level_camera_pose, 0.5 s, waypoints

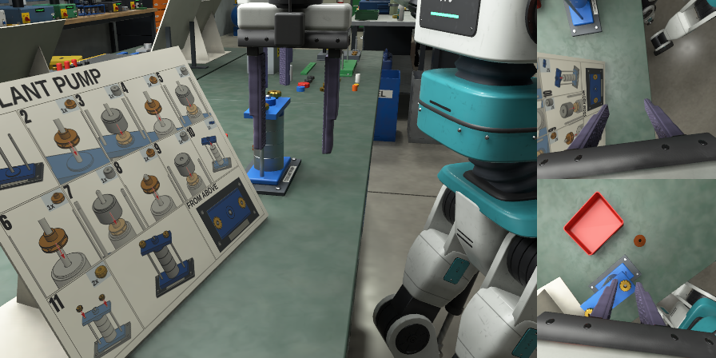R 9 186 1031, 0 100 0, 87 0 48, 38. L 31 195 651, 0 100 0, 98 0 -22, 76. Base. Camera 363, 0 36 93, 100 0 0
R502546508500600500587500548038 L508549413500600500598500478076 B500500500

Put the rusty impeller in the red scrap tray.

R498553528500600500553500585038 L508549413500600500598501479076
